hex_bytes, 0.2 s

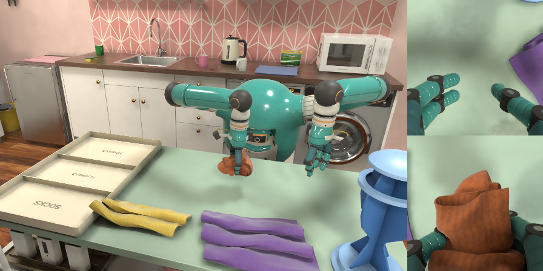R 116 511 880, 0 100 0, 3 0 100, 27, tips 0 -23 145, 12 21 147, -12 22 147. L 341 454 782, 2 100 3, -72 3 -69, 38, tips 0 28 145, 12 -27 147, -12 -27 147. Base. Camera 1408, 0 41 91, 100 -1 0

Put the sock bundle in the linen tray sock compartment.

800800800800800800CB4800800800800800800800800800800800800800800800B3480080080080080080080080080080C798800
